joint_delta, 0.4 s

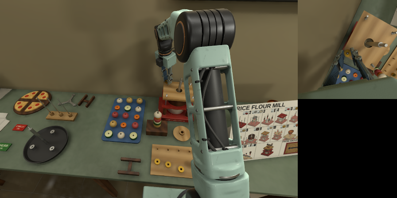R joints -13 40 -3 74 -10 62 65, 642 77 214, 12 -16 -98, -76 -65 1, 25. Torso joints 449. Base. Head 4 46. Camera 1 141 706, 69 5 -72, 7 -100 0

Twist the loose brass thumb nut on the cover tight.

R457567428385553620878495 B500500500
